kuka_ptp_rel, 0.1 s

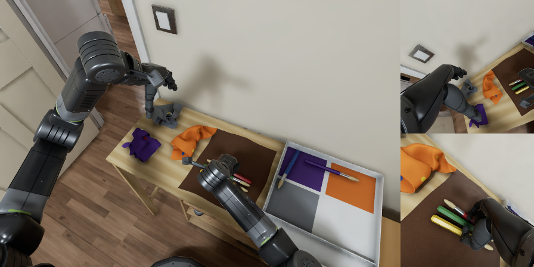R joints 57 14 -71 90 22 -85 68, 521 6 852, 0 0 -100, 100 -1 0, 7, tips 17 30 107, 18 60 107, 7 44 64, -10 42 58, -22 41 53. L joints 82 33 -39 104 55 -115 45, 498 191 1184, 0 0 -100, -100 0 0, 96, tips 15 12 123, 21 -106 124, 4 -106 125, -13 -107 122, -28 -104 102. Torso joints 311. Base. Camera 182 -123 1613, 50 31 -81, 47 -88 -5

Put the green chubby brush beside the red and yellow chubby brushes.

R: GRIP(13.9)
R: SET_thumb({thumb_x 0.0, thumb_y -1.4, thumb_z -0.2})
R: SET_index({index_x -0.5, index_y 2.3, index_z -0.1})
R: SET_middle({middle_x 0.0, middle_y -0.1, middle_z 3.0})
R: SET_ring({ring_x 0.0, ring_y -0.1, ring_z 1.1})
R: SET_little({little_x -0.1, little_y 0.0, little_z 1.0})
